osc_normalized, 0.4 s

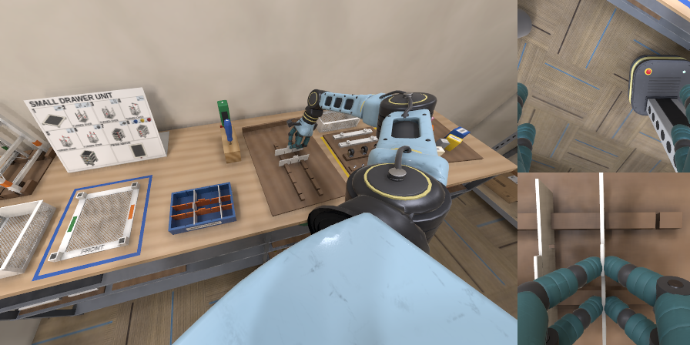R 431 -552 848, 13 26 -96, 91 -42 0, 0, tips 18 -7 130, 19 6 131, -19 6 131, -19 -7 131. L 378 425 1142, 0 0 -100, 0 -100 0, 112, tips 19 66 131, 19 -66 131, -19 -66 131, -19 66 131. Base. Head -41 53. Camera 109 -50 1401, 45 -40 -80, -66 -75 0

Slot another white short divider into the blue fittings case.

[0.047, 0.550, 0.208, 0.002, 0.000, 0.499, 1.00, 0.000, 0.000, 0.000, 0.000, 0.000, 0.000, 0.000, 0.000, 0.000, 0.000, 0.000, 0.000, 0.001, -0.002, 0.001, 0.000, 0.000, 0.000, -1.00, 0.000, 0.000, 0.000, 0.000, 0.000, 0.000, 0.000, 0.000, 0.000, 0.000, 0.000, 0.000, 0.000, 0.000, 0.000, 0.000, 0.000]
